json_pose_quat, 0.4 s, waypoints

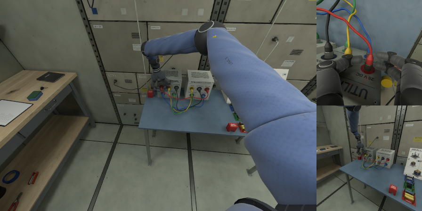R 979 -183 115, -2 -22 -98, 12 97 -22, 30, tips 0 -27 159, 15 25 160, -15 25 160. Base. Camera 137 -21 760, 71 -11 -70, -16 -99 0
{"arm": {"position": [0.979, -0.183, 0.115], "rotation": [0.004, -0.063, -0.992, 0.112], "gripper": 0.030, "thumb": [0.000, -0.027, 0.159], "index": [0.015, 0.025, 0.160], "middle": [-0.015, 0.025, 0.160]}, "base": [0.000, 0.000, 0.000]}

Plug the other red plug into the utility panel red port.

{"arm": {"position": [0.967, -0.182, 0.142], "gripper": 0.029, "thumb": [0.000, -0.027, 0.158], "index": [0.015, 0.024, 0.160]}}
